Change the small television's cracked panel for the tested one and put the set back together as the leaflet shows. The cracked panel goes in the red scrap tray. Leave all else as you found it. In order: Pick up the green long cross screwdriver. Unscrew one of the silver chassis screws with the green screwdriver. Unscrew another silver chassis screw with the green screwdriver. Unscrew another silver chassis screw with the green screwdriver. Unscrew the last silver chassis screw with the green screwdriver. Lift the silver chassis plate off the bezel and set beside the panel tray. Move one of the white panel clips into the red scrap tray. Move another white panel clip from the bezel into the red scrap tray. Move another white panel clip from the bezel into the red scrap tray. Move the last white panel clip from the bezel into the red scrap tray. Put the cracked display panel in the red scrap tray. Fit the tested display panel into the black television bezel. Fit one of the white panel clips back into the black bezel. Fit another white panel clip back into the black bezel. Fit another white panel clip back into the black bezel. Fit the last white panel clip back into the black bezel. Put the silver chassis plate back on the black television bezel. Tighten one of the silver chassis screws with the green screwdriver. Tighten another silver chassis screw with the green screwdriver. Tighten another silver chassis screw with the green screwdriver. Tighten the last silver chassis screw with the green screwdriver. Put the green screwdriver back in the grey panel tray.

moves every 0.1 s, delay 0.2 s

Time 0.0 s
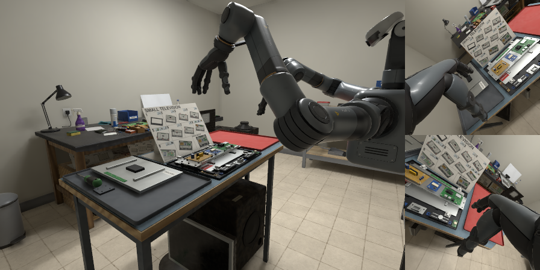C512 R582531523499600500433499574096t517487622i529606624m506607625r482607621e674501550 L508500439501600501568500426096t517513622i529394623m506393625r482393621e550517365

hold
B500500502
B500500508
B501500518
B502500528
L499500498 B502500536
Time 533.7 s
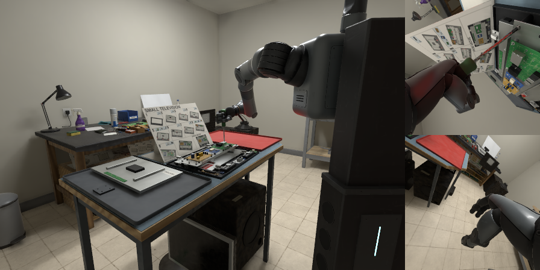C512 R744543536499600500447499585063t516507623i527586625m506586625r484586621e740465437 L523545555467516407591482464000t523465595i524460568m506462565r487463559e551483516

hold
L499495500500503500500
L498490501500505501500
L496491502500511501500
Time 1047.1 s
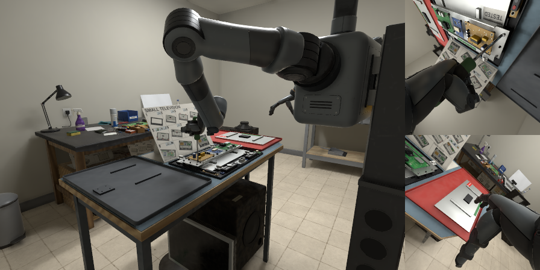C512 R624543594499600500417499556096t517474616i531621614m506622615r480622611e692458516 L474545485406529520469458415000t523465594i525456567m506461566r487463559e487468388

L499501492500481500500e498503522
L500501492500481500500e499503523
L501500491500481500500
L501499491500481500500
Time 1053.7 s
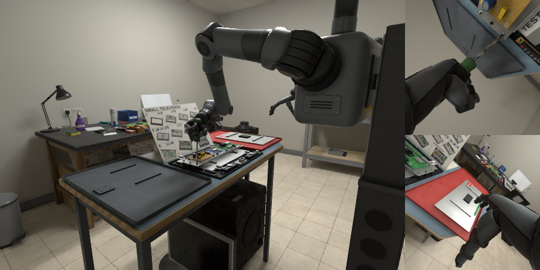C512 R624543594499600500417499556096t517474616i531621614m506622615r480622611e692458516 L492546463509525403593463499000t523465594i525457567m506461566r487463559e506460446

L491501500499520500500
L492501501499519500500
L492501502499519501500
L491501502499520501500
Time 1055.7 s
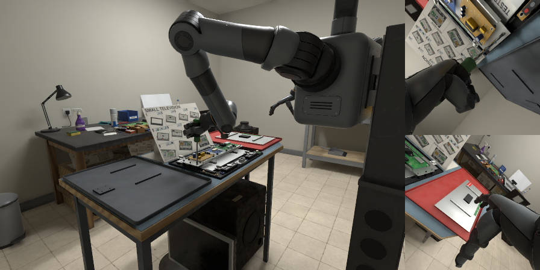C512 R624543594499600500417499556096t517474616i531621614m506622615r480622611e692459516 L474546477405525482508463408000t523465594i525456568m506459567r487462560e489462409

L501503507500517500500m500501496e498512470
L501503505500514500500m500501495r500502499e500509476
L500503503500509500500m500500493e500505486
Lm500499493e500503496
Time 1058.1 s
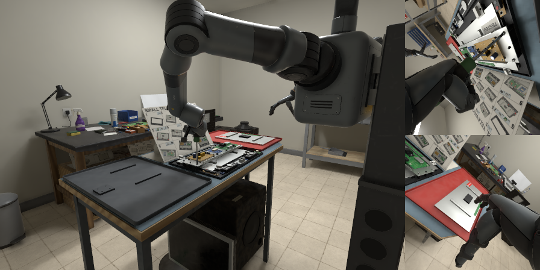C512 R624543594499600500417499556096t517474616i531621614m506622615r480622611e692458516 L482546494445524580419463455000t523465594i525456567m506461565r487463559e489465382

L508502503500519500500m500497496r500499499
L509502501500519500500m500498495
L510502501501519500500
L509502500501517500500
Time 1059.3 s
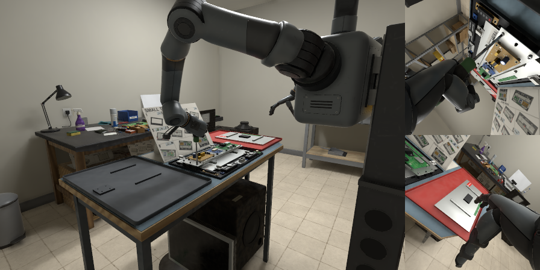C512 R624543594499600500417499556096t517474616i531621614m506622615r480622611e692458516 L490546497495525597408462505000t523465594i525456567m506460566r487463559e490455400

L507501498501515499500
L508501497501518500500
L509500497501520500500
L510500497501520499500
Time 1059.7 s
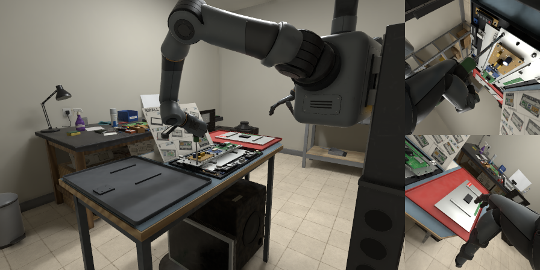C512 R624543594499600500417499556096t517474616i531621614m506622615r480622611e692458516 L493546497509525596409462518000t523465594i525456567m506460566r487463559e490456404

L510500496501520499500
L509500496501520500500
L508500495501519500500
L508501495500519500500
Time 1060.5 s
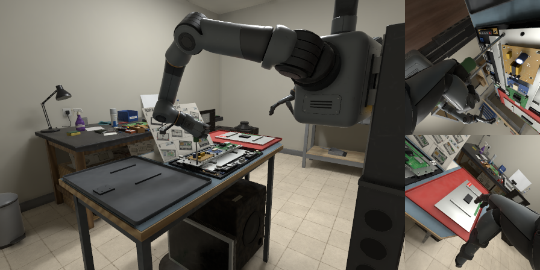C512 R624543594499600500417499556096t517474616i531621614m506622615r480622611e692458516 L502546493561525575435462566000t523465594i525456567m506461566r487462559e492460422

L505499493501517500500
L504499495501514499500
L502499497500509500500
hold
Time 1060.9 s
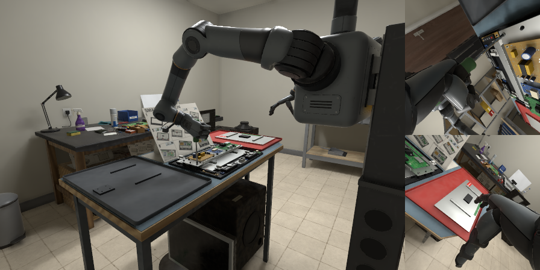C512 R624543594499600500417499556096t517474616i531621614m506622615r480622611e692458516 L505546489580524555455462581000t523465594i525456567m506461565r487462559e497461434

hold
hold
L501498500500499501500
L502497501500498502500
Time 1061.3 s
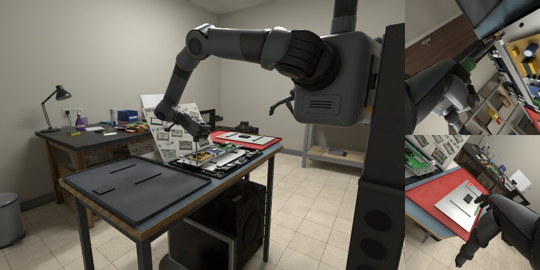C512 R624543594499600500417499556096t517474616i531621614m506622615r480622611e692458516 L506546488584524549461463584000t523465594i525456567m506461566r487462559e499462438

L502496501500498502500
L501495501500497501500
L499496503500491500500
L496497506500485500500
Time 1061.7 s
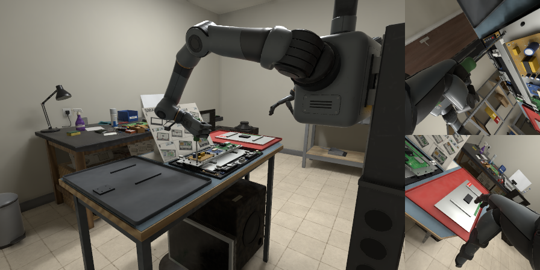C512 R624543594499600500417499556096t517474616i531621614m506622615r480622611e692458516 L507545488582525551460462583000t523465594i525456567m506461566r487462559e499460437

L494499507500482500500
L494500507500481501500
L494500506500481501500
L493499506500481500500
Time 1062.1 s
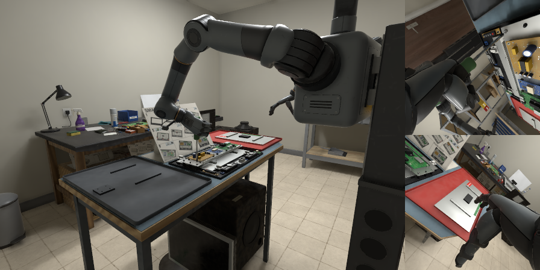C512 R624543594499600500417499556096t517474616i531621614m506622615r480622611e692458516 L505544491571525566445462574000t523465594i525456567m506461565r487462559e498456432

L493500506500482500500
L493500505500482500500
L493500504499481500500
L493500504499481500500e496493480
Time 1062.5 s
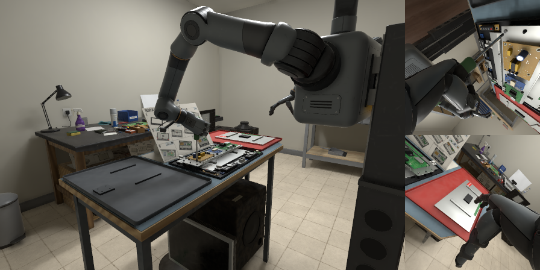C512 R624543594499600500417499556096t517474616i531621614m506622615r480622611e692458516 L501544495549525583426461555000t523465594i525456567m506461565r487462559e496453426

L493500503500482500500e496495478
L492499502500482500500m500498499r500501500e495496476
L491499501500481501500m500496499e494499470
L491499500500481500500e493501468
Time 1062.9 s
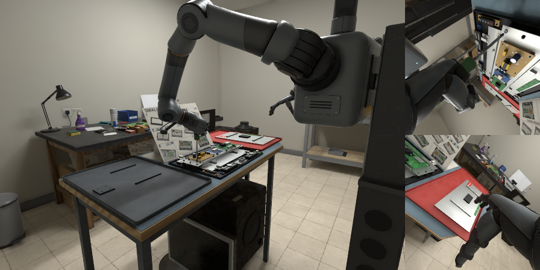C512 R624543594499600500417499556096t517474616i531621614m506622615r480622611e692459516 L497544497524526594413462533000t523465594i525456567m506461565r487462559e495450418

L492499499500482500500r500501499e496501473
L493498500500482500500m500497496e498499478
L493499500500482500500m500498495e498503476
L492499500500481500500e497506475
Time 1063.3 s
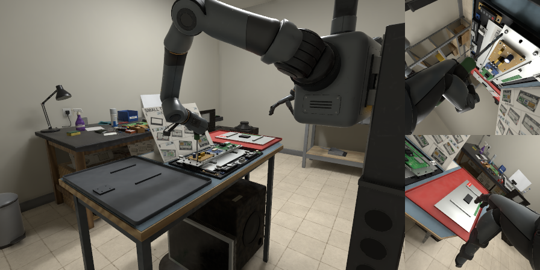C512 R624543594499600500417499556096t517474616i531621614m506622615r480622611e692459516 L491544498497525597408462507000t523465594i525456568m506459566r487463560e492450405

L492500498499481500500m500501498r500499500e498507476
L492500497500482500500m500501496e498509478
L492500497500482500500m500501495
L491500497500482500500m500500494
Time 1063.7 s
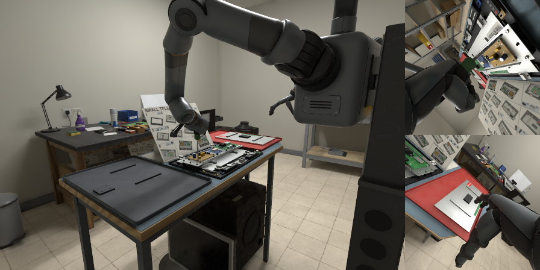C512 R624543594499600500417499556096t517474616i531621614m506622615r480622611e692459516 L487544497469526592410462481000t523465594i525456567m506459566r487463559e491452395

L493500496500482500500m500499493
L495500496500483500500r500499499e498532470
L495499495500485500500e499533474
L496499496501488500500e500525482
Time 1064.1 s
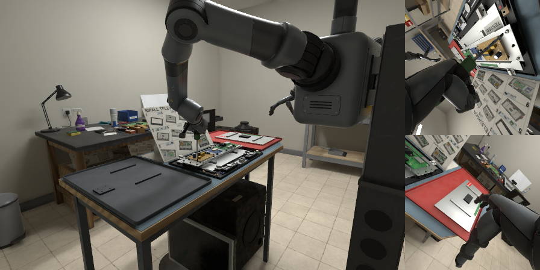C512 R624543594499600500417499556096t517474616i531621614m506622615r480622611e692459516 L483544496445526580419462456000t523465594i525456567m506460566r487462560e490460384

L495500497501490500500e500512493
L495501497501488501500
L494500496501484501500
L493500494500481501500
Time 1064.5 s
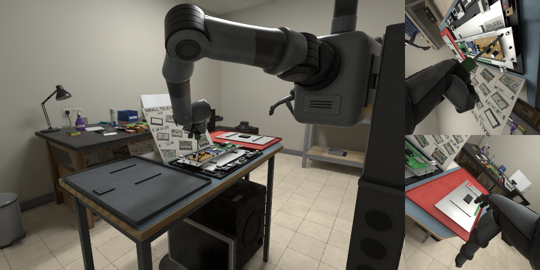C512 R624543594499600500417499556096t517474616i531621614m506622615r480622611e692458516 L480544493431527567428462442000t523465594i525456567m506461566r487462559e490470377

L494501493500481501500
L494500492500481501500
L494499492500481500500
L496499493500484500500m500499499r500501500
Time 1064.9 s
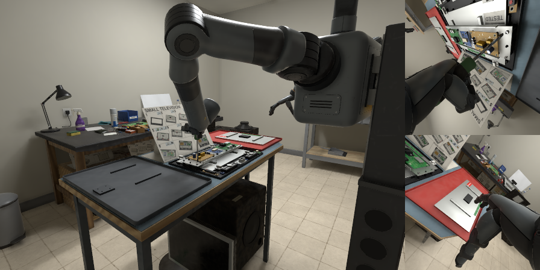C512 R624543594499600500417499556096t517474616i531621614m506622615r480622611e692458516 L477544490416526548446462425000t523465594i525456567m506461566r487462559e489468381

Lm500498499
Lm500497498
L500499500501499500500
Lm500497496
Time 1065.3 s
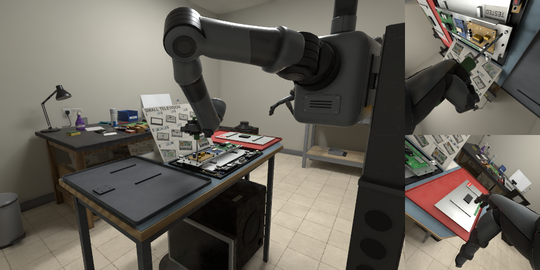C512 R624543594499600500417499556096t517474616i531621614m506622615r480622611e692458516 L475544487408526529462461416000t523465594i525456568m506460566r487463560e488468385

Lr500500499
L500500498500496500500
L499500495500489500500e498499512
L498500492499484500500e498500518
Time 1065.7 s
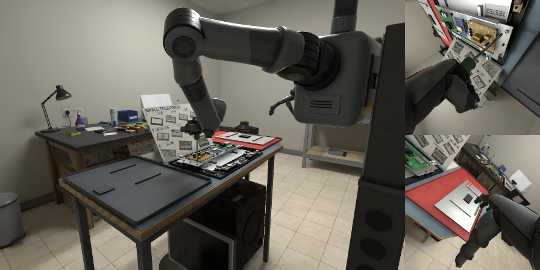C512 R624543594499600500417499556096t517474616i531621614m506622615r480622611e692458516 L474544486408526529463462415000t523465594i525456568m506460566r487462560e488468386

L499500492499482500500e498502520
L500500491500481500500
L499500491500481500500
L499500491500480500500
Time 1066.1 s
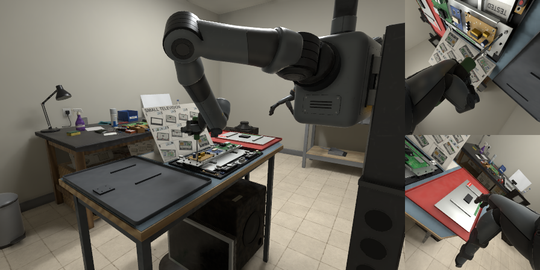C512 R624543594499600500417499556096t517474616i531621614m506622615r480622611e692459516 L474544483404526509481462410000t523465594i525456567m506460566r487462559e487469392

L500500490500480500500
L501500490500481500500
L502500491500481500500e500505520
L503499491500481500500e501505520
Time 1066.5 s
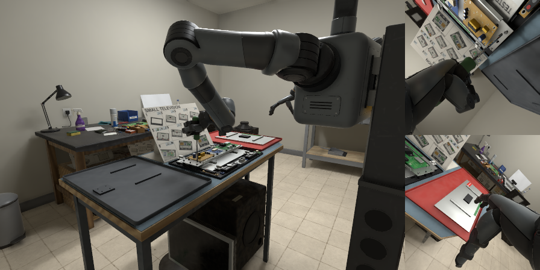C512 R624543594499600500417499556096t517474616i531621614m506622615r480622611e692459516 L474544477405526481508462408000t523465594i525456567m506460566r487462559e486471400

L503499492500481500500e501507518
L504500492500481500500e502509518
L505499492500481500500
L505499492500481500500
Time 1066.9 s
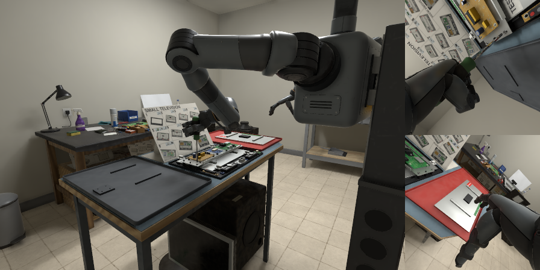C512 R624543594499600500417499556096t517474616i531621614m506622615r480622611e692458516 L475544472414526455534462414000t523465594i525456567m506460566r487462559e486474408

L505500493500482500500
Re499500500 L505500494500482500500e504499519
L505499495500481500500e506490522
L506498496500481500500e507488522
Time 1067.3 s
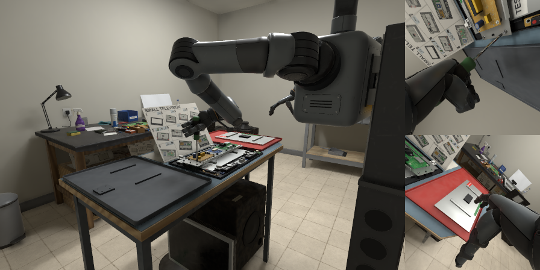C512 R624543594499600500417499556096t517474616i531621614m506622615r480622611e692458516 L478544468430526433556462427000t523465594i525456567m506460566r487462559e487478414

L507499496500481500500e508488522
L507500496500481500500e509487521
L507501496500482500500e509488519
L508500496500482500500e509488518
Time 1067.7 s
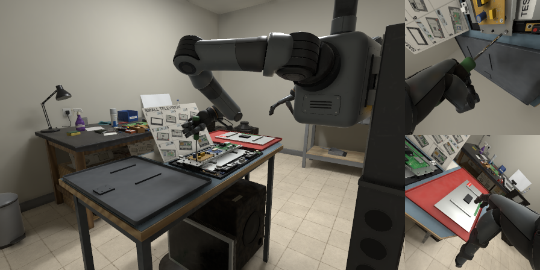C512 R624543594499600500417499556096t517474616i531621614m506622615r480622611e692458516 L481544465452525416575462446000t523465594i525456567m506460566r487462559e490474424

Re501501500 L509499496501481500500e510487517
L509500496501481499500e511487516
L509499497500481499500e511487515
L508498498500482500500e511488515
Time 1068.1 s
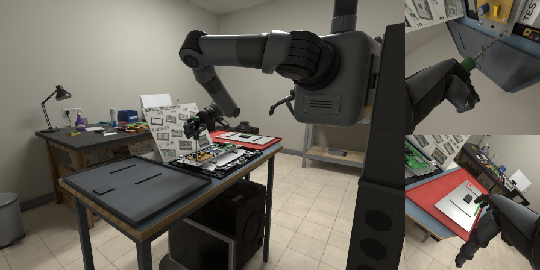C512 R624543594499600500417499556096t517474616i531621614m506622615r480622611e692458516 L486544463477525406587462469000t523465594i525456567m506460566r487462559e494469432

L508499499501482500500e512489515
L508499500501481500500e513490515
L509499500500481500500e513491515
L509499501500482500500e510495512
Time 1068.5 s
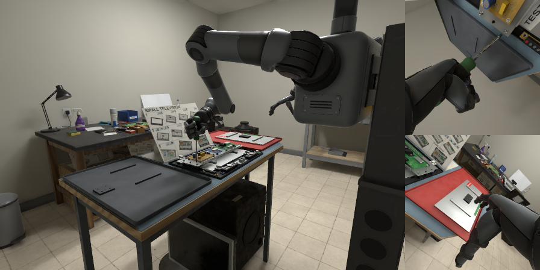C512 R624543594499600500417499556096t517474616i531621614m506622615r480622611e692459516 L491544462505525403592462494000t523465594i525456567m506460566r487462559e500464439

L509500502501482500500e506500507
L508500502501481500500e506500507
L508500503500481500500e506501507
L507500503500483500500
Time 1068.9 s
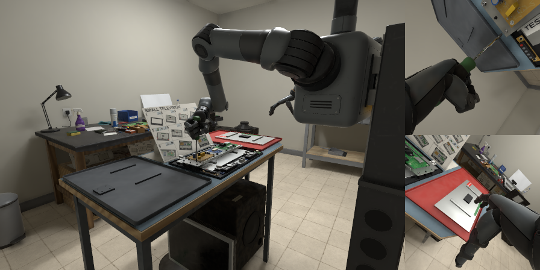C512 R624543594499600500417499556096t517474616i531621614m506622615r480622611e692459516 L496544463532525409590462521000t523465594i525456567m506460566r487462559e504462444

L506502502500486500500
L503501502501489500500
L502500502500491500500
L502499501500494500500
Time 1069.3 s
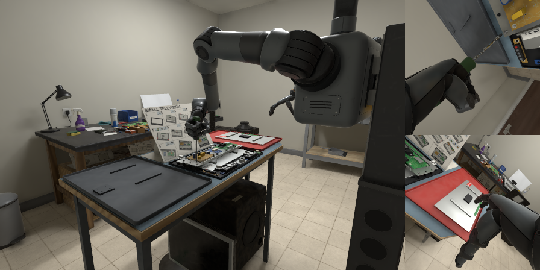C512 R624543594499600500417499556096t517474616i531621614m506622615r480622611e692458516 L500544465554525420582462543000t523465594i525456567m506460566r487462559e505463446

hold
hold
L501501502
L501501503500500499500
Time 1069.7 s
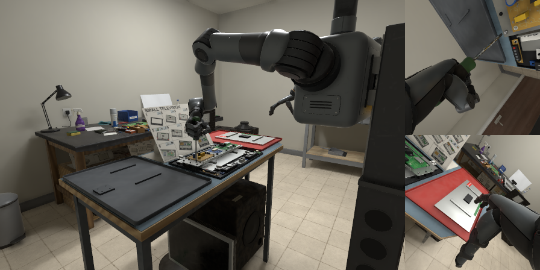C512 R624543594499600500417499556096t517474616i531621614m506622615r480622611e692458516 L501544465561525425578462550000t523465594i525456567m506460566r487462559e504464445

hold
hold
L500500499
hold
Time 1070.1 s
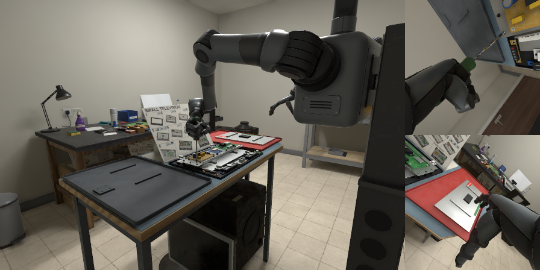C512 R624543594499600500417499556096t517474616i531621614m506622615r480622611e692458516 L501545466561525425577461550000t523465594i525456567m506460566r487462559e505465446

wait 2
L501501500
L501503500
L501503499
L501502499
L500502500
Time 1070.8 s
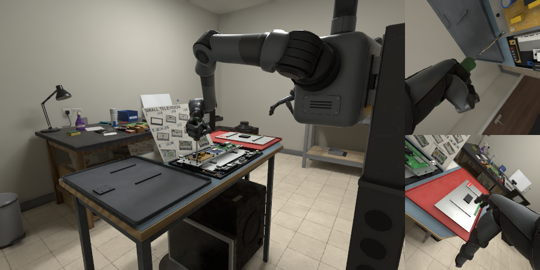C512 R624543594499600500417499556096t517474616i531621614m506622615r480622611e692458516 L502545466561525425577461550000t523465594i525456567m506460566r487462559e505466446

L500502500
hold
hold
L497502498500508500500
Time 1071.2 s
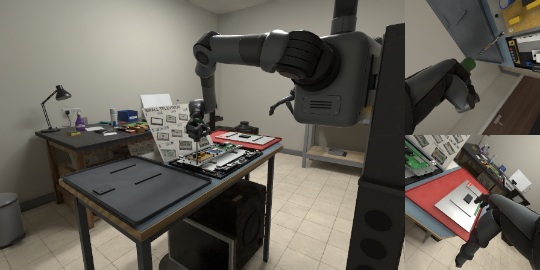C512 R624543594499600500417499556096t517474616i531621614m506622615r480622611e692458516 L502546466561525425577461550000t523465594i525456567m506459566r487462559e504466446

L494502496500516500500
L493502496500518500500
L492501496500519500500e504492502
L491501497499519500500e505491502
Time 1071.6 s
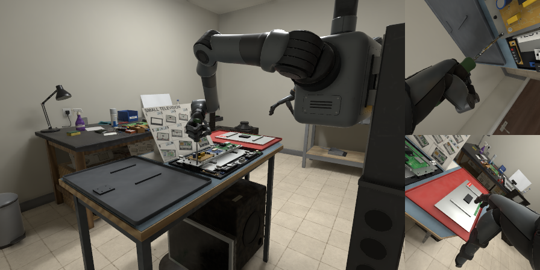C512 R624543594499600500417499556096t517474616i531621614m506622615r480622611e692458516 L500547465552525418583461541000t523465594i525456567m506460566r487463559e505465446

L491501498499519500500e504492502
L490501499499519499500m500500498e503492501
L490501499499519499500m500500496r500500501
L490501499500519500500m500500495r500499501
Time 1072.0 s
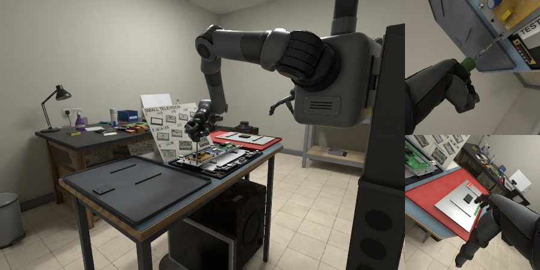C512 R624543594499600500417499556096t517474616i531621614m506622615r480622611e692459516 L496547463527525407591462516000t523465594i525456567m506460566r487463559e506461447

L490500499500519500500m500500494
L490500501500519500500m500499493
L491500502500519500500
L492500502500519500500
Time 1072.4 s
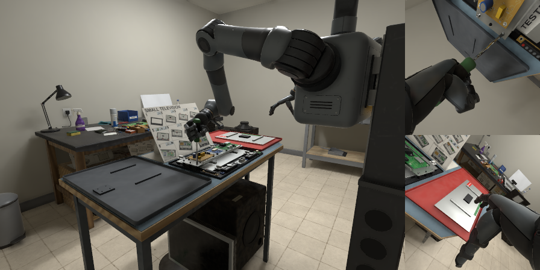C512 R624543594499600500417499556096t517474616i531621614m506622615r480622611e692459516 L490547462500525403592461490000t523465594i525456567m506460566r487462559e507457446

L492500502500519500500
L492500502500519500500
L493500503500519500500
L493499503500519500500e495495491
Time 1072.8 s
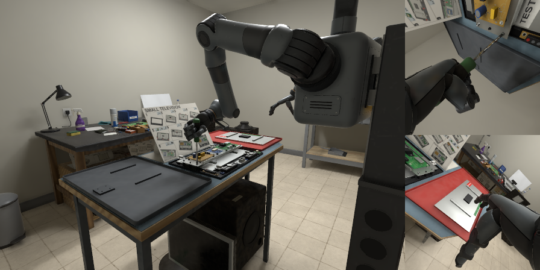C512 R624543594499600500417499556096t517474616i531621614m506622615r480622611e692459516 L485546463472525407585461464000t523465594i525456567m506460566r487462559e507453444

L493499503500519500500e487501484
L492500504500519500500e482506480
L494500505500517500500e483508479
L496500503500510500500e489506487
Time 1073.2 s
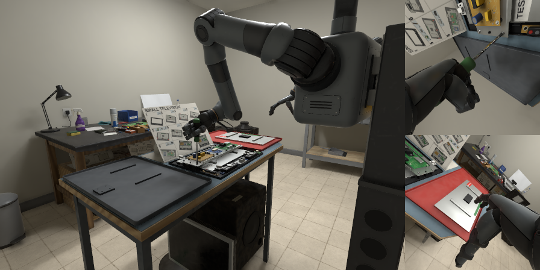C512 R624543594499600500417499556096t517474616i531621614m506622615r480622611e692459516 L481546466447525419571461442000t523465594i525456567m506460566r487462559e505451440

L499500501500504500500
hold
hold
L498501502500505500500e495503494
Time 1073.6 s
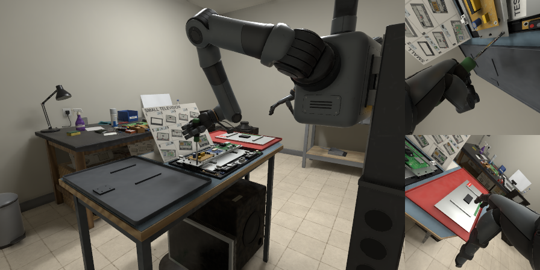C512 R624543594499600500417499556096t517474616i531621614m506622615r480622611e692458516 L478546467434525429561461430000t523465594i525456567m506460566r487462559e500453434

L496501504500511500500e490507486
L495502505500516500500e487509480
L495502506500518500500e485511476
L495502507500519500500e485512474
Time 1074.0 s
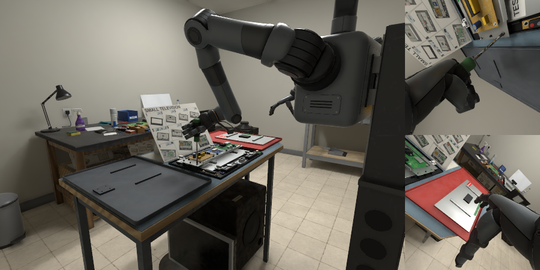C512 R624543594499600500417499556096t517474616i531621614m506622615r480622611e692458516 L478546469429525434555461426000t523465594i525456567m506460566r487462559e498455431

L495502507500519500500e486513472
L496502507500519500500e488513470
L497502507500520500500e490513469
L498502507499520501500m500499499e491514469
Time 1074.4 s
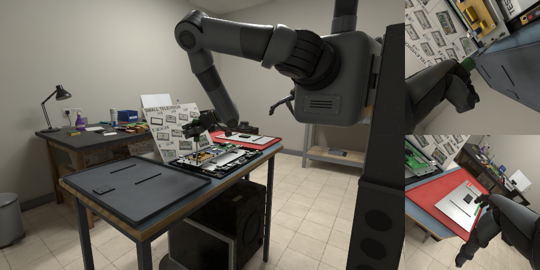C512 R624543594499600500417499556096t517474616i531621614m506622615r480622611e692458516 L475546473414525457532462413000t523465594i525456567m506461566r487462559e492459420

L499502508499519501500m500498499r500501500e492515469
L499502508500519500500m500497498e495514468
L499503508500519500500r500500499e496513467
L501502508500520501500m500497496e498514467
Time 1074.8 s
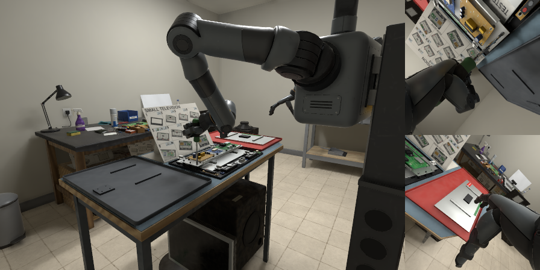C512 R624543594499600500417499556096t517474616i531621614m506622615r480622611e692458516 L474546477405525483506461408000t523465594i525456568m506461566r487462560e488465406

L501502508500520501500e500512469
L501502508500520501500e502506473
L502502508500519500500
L503502507500519500500
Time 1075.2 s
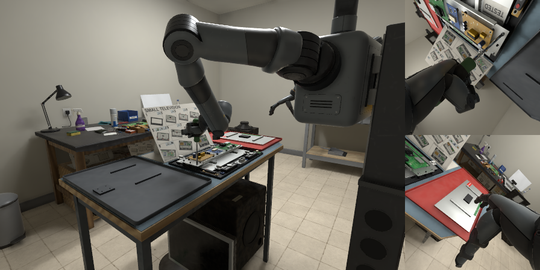C512 R624543594499600500417499556096t517474616i531621614m506622615r480622611e692458516 L474546482404525511480461410000t523465594i525456567m506460566r487463559e487469392

L503502507500519500500
L504502506500517500500
L504501505500514500500
L502501502500509500500
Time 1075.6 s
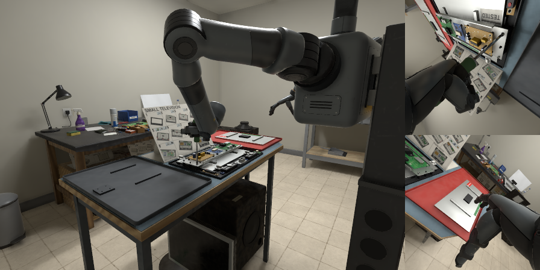C512 R624543594499600500417499556096t517474616i531621614m506622615r480622611e692459516 L475546487411525538455461419000t523465594i525456567m506460566r487463559e488469384

hold
hold
hold
L501501502501505500500
